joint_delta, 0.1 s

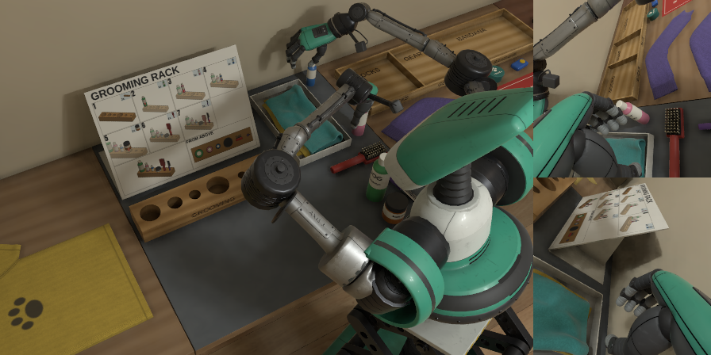R joints 99 53 -77 66 114 -58 -55, 688 -286 162, 28 7 -96, 51 83 21, 40, tips 15 20 124, 21 74 125, 4 74 125, -13 74 122, -28 76 109. L joints 126 12 -93 100 99 -50 15, 415 -184 210, 10 -2 -100, -25 97 -5, 54, tips 15 -12 124, 21 -81 125, 4 -81 126, -13 -82 122, -28 -84 110. Torso joints 175. Base. Camera -115 798 1272, 41 -48 -77, -74 -67 3

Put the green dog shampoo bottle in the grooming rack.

R504502501503499499503500t500500500i500500500m500500500r500499500l500500500 L529511507549505485577501t500501500i500500500m500499500r500500500l501500500 T498
